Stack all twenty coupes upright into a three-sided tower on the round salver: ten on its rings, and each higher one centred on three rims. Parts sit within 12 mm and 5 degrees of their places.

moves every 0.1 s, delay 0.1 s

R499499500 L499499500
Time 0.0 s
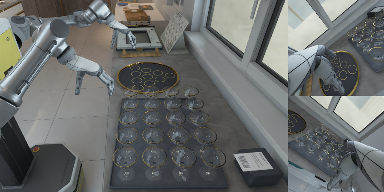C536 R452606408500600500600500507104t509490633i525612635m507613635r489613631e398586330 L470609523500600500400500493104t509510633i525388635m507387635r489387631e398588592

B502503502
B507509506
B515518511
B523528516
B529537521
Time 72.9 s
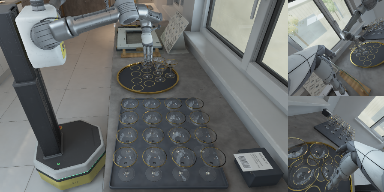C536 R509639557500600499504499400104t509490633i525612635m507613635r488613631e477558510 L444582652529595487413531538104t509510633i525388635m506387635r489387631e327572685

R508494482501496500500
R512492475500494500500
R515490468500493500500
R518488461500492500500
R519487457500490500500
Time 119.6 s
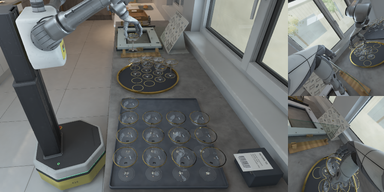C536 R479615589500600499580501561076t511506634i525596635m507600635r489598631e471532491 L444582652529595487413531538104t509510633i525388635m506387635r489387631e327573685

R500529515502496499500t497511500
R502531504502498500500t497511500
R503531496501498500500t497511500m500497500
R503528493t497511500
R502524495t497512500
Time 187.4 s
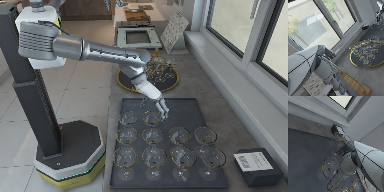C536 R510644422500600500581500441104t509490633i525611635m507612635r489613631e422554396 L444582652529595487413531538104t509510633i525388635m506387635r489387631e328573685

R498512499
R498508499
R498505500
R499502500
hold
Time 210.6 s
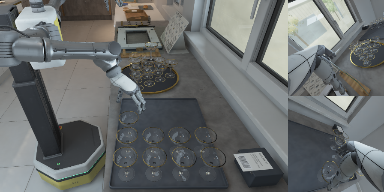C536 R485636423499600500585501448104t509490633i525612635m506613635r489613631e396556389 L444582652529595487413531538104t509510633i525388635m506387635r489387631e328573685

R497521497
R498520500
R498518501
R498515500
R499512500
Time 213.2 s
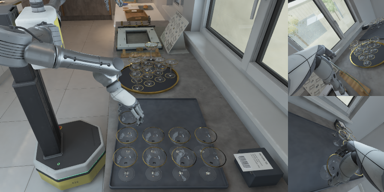C536 R484652423500600500585500447087t510500634i524602636m506604635r489605631e403556390 L444582652529595487413531538104t509510633i525388635m506387635r489387631e328573685

Rt501505500i500496500m500495500r499495500
Rt501505500i500496500m500495500r499495500
Rt500499500i500496500m501500500r500495500
Rt500499500i500496500r500495500
Ri500495500r500499500
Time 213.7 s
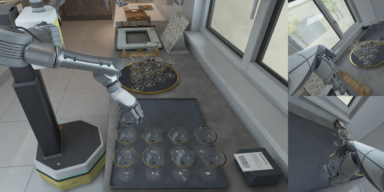C536 R484652423500600500585500447078t511504634i524596635m506600635r488597631e403556390 L444582652529595487413531538104t509510633i525388635m506387635r489387631e328573685

hold
Rt500506500i500499500m500499500r500499500
Rt501511501i500498500m499497500
Rt501514500i500495500m499496500r500498500
Rt500512500i500493500
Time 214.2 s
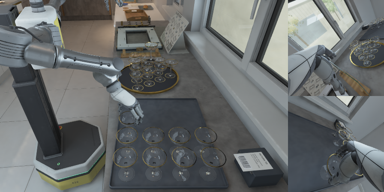C536 R484652423500600500585500447076t511505634i525594635m506600635r488596631e403556390 L444582652529595487413531538104t509510633i525388635m506387635r489387631e328573685

R499498500t500512500i500492500m500495500
R499495500t500512500r500497500
R498492500t500512500
R498488500t500512500
R499482500t500512500
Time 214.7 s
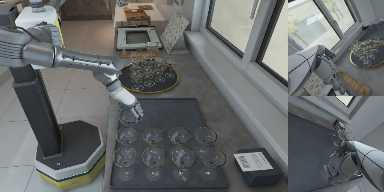C536 R484650423500600500585500447074t511506634i525593635m506599635r488596631e401556390 L444582652529595487413531538104t509510633i525388635m506387635r489387631e328573685

R499476499t500512500e487504497
R498472499t500512500
R499469499t500512500
R500465501t500512500i499493500
R501458504t499512500
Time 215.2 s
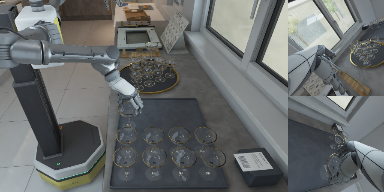C536 R484636422500600500585500447074t511506634i525593635m506599635r488596631e394557388 L444582652529595487413531538104t509510633i525388635m506387635r489387631e327573685

R502455509500498500500t499512500e495503500
R504455515500497500500t499512500
R508460525500495501500t499512500r501497500
R513469536500493501500t499512500m501496500
R517480543500492500500t499512500
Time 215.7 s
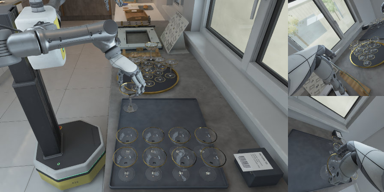C536 R486615431500600500588500452074t511506634i525593635m506599635r489596631e394557389 L444582652529595488413531538104t509510633i525388635m506387635r489387631e328573685

R520490546500492500500t499512500
R520496546500491500500t499512500m500496500
R519499546500491500500t499512500
R519499545500491499500t499512500
R520498545501491499500t499512500
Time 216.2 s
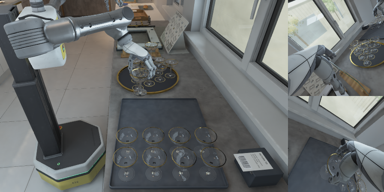C536 R497612454499600500594501466074t511506634i525593635m507599635r489596631e416552394 L444582652529595488413531538104t509510633i525388635m506387635r489387631e328573685

R521497544501491500500t499512500
R520497544500491500500t499512500e541490525
R520498545500491499500t499512500
R519498546500491499500t499512500
R518498545501491499500t499512500
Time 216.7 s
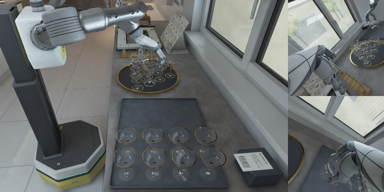C536 R508611478499600500598501482074t511506634i525593635m507599635r489596631e438547406 L444582652529595488413531538104t509510633i525388635m506387635r489387631e327573685

R518497545501491499500t499512500e533494531
R518497545501491499500t499512500
R519497544500491499500t499512500
R520499544500492499500t499512500
R520500546501492500500t499512500
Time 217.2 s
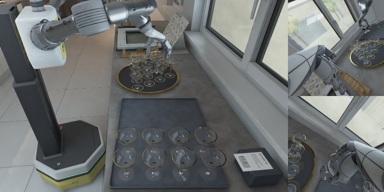C536 R519610502499600499600501498074t511506634i525593635m507599635r489596631e455545422 L444582652529595487413531538104t509510633i525388635m506387635r489387631e327573685

R520501547501491500500t499512500
R521502546501491499500t499512500e524503539
R519501544501491499500t499512500
R517497543500492499500t499512500
R516495541500492499500t499512500
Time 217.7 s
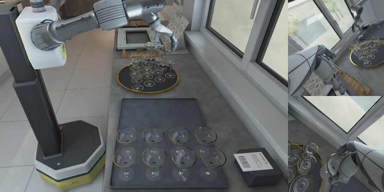C536 R530611526498600500599502513074t511506634i525593635m507599635r489596631e468546442 L444582652529595488413531538104t509510633i525388635m506387635r489387631e327573685

R516495538501492499500t499512500
R516496534501493499500t499512500
R514497531501494499500t499512500
R510500529501494499500t499512500
R508503527501494499500t499512500
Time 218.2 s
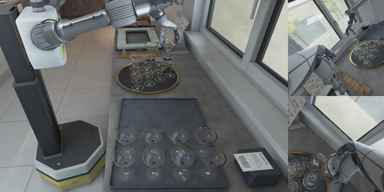C536 R538610546499600499597502526074t511506634i525593635m507599635r489596631e476549459 L444582652529595487413531538104t509510633i525388635m506387635r489387631e327573685

R504506525501495499500t499512500
R500508522501496499500t499512500
R495509518500497499500t499512500
R492510513500497499500t499512500
R490510509t499512500r500497500
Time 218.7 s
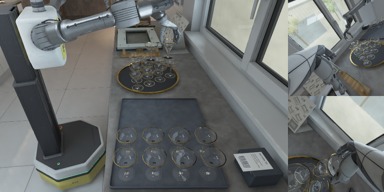C536 R538614559499600499594501534074t511506634i525593635m507599635r489596631e479553470 L444582652529595487413531538104t509510633i525388635m506387635r489387631e327573685

R490509505501498500500t499512500
R491507502501498500500t499512500
R493505501t499512500
R494503501500499500500t499512500
R495502501t499512500
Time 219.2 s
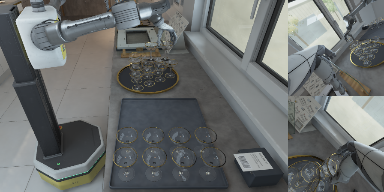C536 R534619562500600500593500537074t511506634i525593635m507599635r489596631e480554471 L444582652529595487413531538104t509510633i525388635m506387635r489387631e327573685

Rt499512500
Rt498512500
Rt498512500
Rt498512500
Rt498512500
Rt498512500
Rt498512500
R499499497t498512500
Rt498512500
Rt498512500
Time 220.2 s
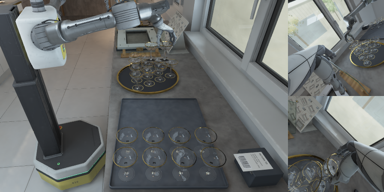C536 R534619562500600500593500537074t511506634i525593635m507599635r489596631e480554471 L444582652529595487413531538104t509510633i525388635m506387635r489387631e327573685

Rt498512500
Rt498512500
Rt498512500
R498500499500499499500t498512500
R497502500t498512500
R497504500t498512500
R497504500500500499500t498512500
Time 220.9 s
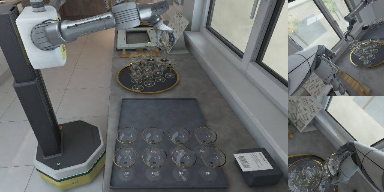C536 R533620562500600500593500538074t511506634i525593635m507599635r489596631e480554470 L444582652529595487413531538104t509510633i525388635m506387635r489387631e327573685

R497504500t498512500
R498504500t498512500
R498505500t498512500
R498504499t498512500
R498502499t498512500
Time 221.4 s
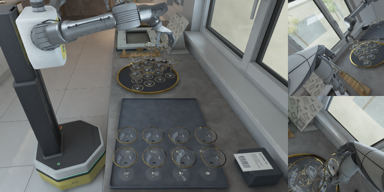C536 R532623563501600500593499538074t511506634i525593635m507599635r489596631e480555471 L444582652529595487413531538104t509510633i525388635m506387635r489387631e327573685

R498501498t498512500
R499501498t498512500
R499501498t498512500
Rt498512500
R499501499t498512500
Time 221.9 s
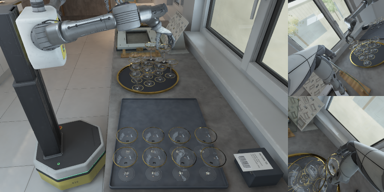C536 R532624562501600500593499538074t511506634i525593635m507599635r489596631e480556471 L444582652529595487413531538104t509510633i525388635m506387635r489387631e327573685

Rt498512500
R499499499t498512500
Rt498512500
Rt498512500
Rt498512500
Rt498512500
Rt498512500
Rt498510500i499494500m500497500
Rt499504500i500498500m500499500r500499500
Rt500499500i500501500m500501500r500501500
hold
Ri500501500m500501500r500501500
Rt500499500i500501500m500501500r500501500
Rt500498500i500502500m500503500r500503500
Rt499494500i500507500m500506500r500506500
Rt499492500i500511500m500508500r500509500
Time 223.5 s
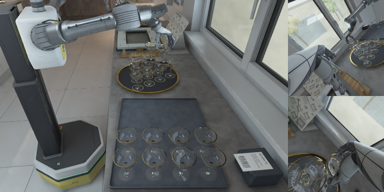C536 R532624563501600500593499538080t511502634i525596635m507602635r489599631e480556471 L444582652529595487413531538104t509510633i525388635m506387635r489387631e327573685

Rt499491500i500509501m499509500r500509500
Rt499492499i500510499r500509500
Rr500506500
Rm500501500
Rt500499500
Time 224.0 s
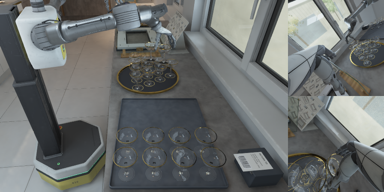C536 R532625563501600500593499538104t509490633i525612635m506612635r488613631e480556471 L444582652529595487413531538104t509510633i525388635m506387635r489387631e327573685

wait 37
R500498498
R499497498
R499495499
R498493499
R498490499
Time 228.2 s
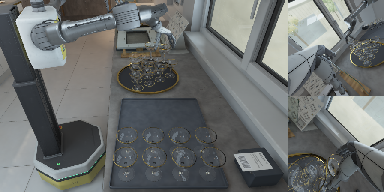C536 R532624562501600500593499538104t509490633i525612635m507612635r488613631e480556471 L444582652529595487413531538104t509510633i525388635m506387635r489387631e327573685

R498488499
R499485499
R500483499501500501500
R501484499
R500487498
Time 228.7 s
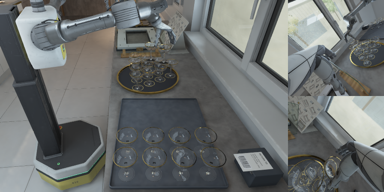C536 R532617563501600500593499538104t509490633i525612635m507612635r488613631e479553471 L444582652529595487413531538104t509510633i525388635m506387635r489387631e327573685

R500491498
R500494499
R499496499
hold
hold
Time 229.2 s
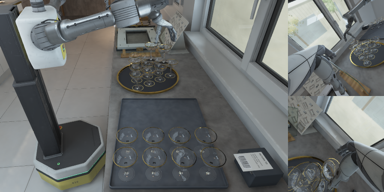C536 R532613563500600500593500538104t509490633i525612635m507612635r488613631e479552470 L444582652529595487413531538104t509510633i525388635m506387635r489387631e327573685

hold
R500499496
R501498492500501500500
R501497485500503500500
R502496478500504500500
R504494471500505500500
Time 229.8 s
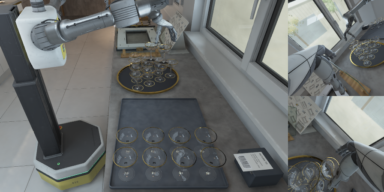C536 R533613560500600500593500536104t509490633i525612635m507612635r488613631e478551468 L444582652529595487413531538104t509510633i525388635m506387635r489387631e327573685

R506494466500506500500
R508494460500507500500
R509496454500508500500
R510497450500508501500
R509499448500508501500
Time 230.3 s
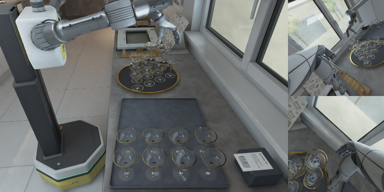C536 R536610542501600501597499525104t509490633i525612635m507612635r488613631e475550455 L444582652529595487413531538104t509510633i525388635m506387635r489387631e327573685

R509502449499509500500
R508504450499509500500e489499475
R509504450500509500500
R510504450500509500500
R510505448500509500500
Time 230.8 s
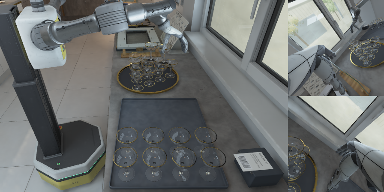C536 R541612516500600500599500510104t509490633i525612635m507612635r488613631e469550439 L444582652529595487413531538104t509510633i525388635m506387635r489387631e327573685

R509505448500509500500
R508504448499509500500
R507504449499509500500
R507506449500509500500
R506508450500509500500
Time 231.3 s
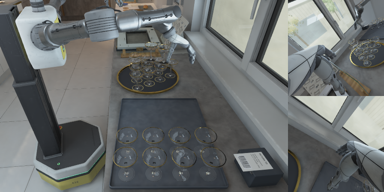C536 R546614489500600500600500494104t509490633i525612635m507612635r488613631e461552426 L444582652529595487413531538104t509510633i525388635m506387635r489387631e327573685

R506508450500509500500e489502486
R507506449499509500500
R508505450499509500500
R508506450500509500500
R509507450500509500500
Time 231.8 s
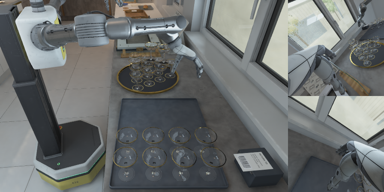C536 R550618463500600500597500478104t509490633i525612635m507612635r488613631e455554418 L444582652529595487413531538104t509510633i525388635m506387635r489387631e327573685

R509506449500509500500
R511507450499509500500
R512507451499509499500
R511506452499509499500
R509504454500508499500
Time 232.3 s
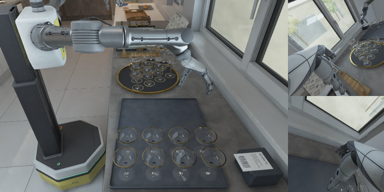C536 R556623437499600500593501462104t509490633i525612635m507612635r488613631e452558414 L444582652529595487413531538104t509510633i525388635m506387635r489387631e327573685

R507504455500508499500
R505506455499509499500
R505507456499508500500e505506503
R506508459500507500500
R506511464500506499500
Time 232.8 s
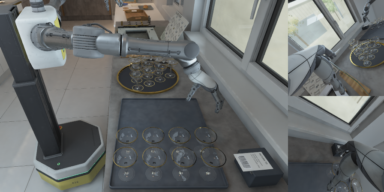C536 R560626413499600500586501449104t509490633i525612635m507612635r488613631e453562413 L444582652529595487413531538104t509510633i525388635m506387635r489387631e327573685

R504515469499506499500
R503518474499505499500
R503521480499504499500
R502523486
R500524492
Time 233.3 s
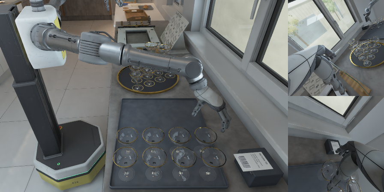C536 R563635397499600500581501441104t509490633i525612635m507612635r488613631e457569415 L444582652529595487413531538104t509510633i525388635m506387635r489387631e327573685

R499522497500501500500
R499520500
R499516502
R499514501
R499509501
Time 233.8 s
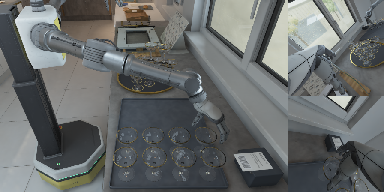C536 R564646395499600500580501440104t509490633i525612635m507612635r488613631e459575417 L444582652529595487413531538104t509510633i525388635m506387635r489387631e327573685

R498507501
R498505501
R498503501
hold
hold
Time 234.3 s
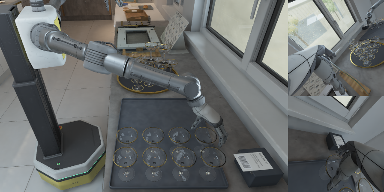C536 R564651395499600500580501440104t509490633i525612635m507612635r488613631e459577417 L444582652529595488413531538104t509510633i525388635m506387635r489387631e327573685

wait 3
R498498501
hold
hold
R499499501
hold
Rt501505501i500495501m500499500r500498500
Rt501508501i500492501m500495500r500495500
Rr500495500
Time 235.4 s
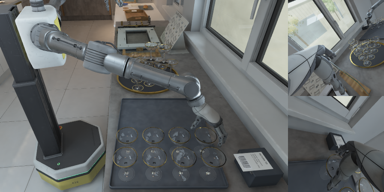C536 R563651396499600500580501440104t509491633i525611635m507612635r488612631e459577417 L444582652529595488413531538104t509510633i525388635m506387635r489387631e327573685

Rt501504500i500495500m500495500r500495500
Rt501504500i500496500m500495500r500495500
Rt501504500i500496500m500495500r500495500
Rt501504500i500496500m500495500r500495500
Rt501504500i500496500m500495500r500495500
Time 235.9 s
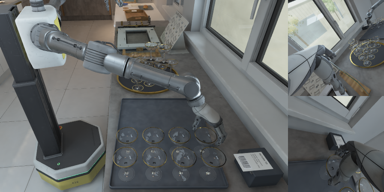C536 R563651396499600500580501440085t510501634i525601636m506604635r489604631e459577417 L444582652529595488413531538104t509510633i525388635m506387635r489387631e327573685

Rt501505500i500496500m500495500r500495500
Rt500499500i500496500m500500499r500495500
Rt500499500i500496500m500501500r500495500
Ri500496500m500501500r500501500
Ri500501500r500501500
Rt500506501i500499500m500498500r500499500
